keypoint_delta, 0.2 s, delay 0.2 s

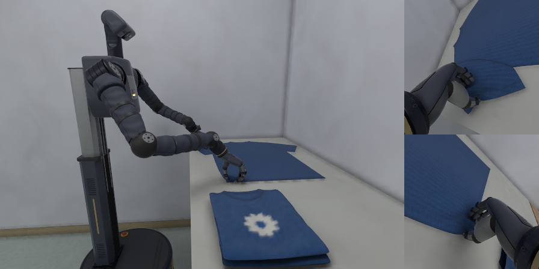R 142 431 927, 1 100 0, 100 -1 6, 39, tips 15 18 125, 21 73 126, 4 73 125, -12 72 122, -28 76 110. L -3 431 1410, 1 100 0, -82 0 -58, 41, tips 15 -17 124, 21 -73 125, 4 -73 125, -12 -71 122, -27 -76 109. Base. Camera 447, 0 23 97, 100 2 0

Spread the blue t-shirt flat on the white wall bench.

R506503500514499502483500500t500508500i500490500m500492500r500492500l500494500 L504503503510500509489500493t500493500i500508500m500507500r500508500l500506500 B500500500
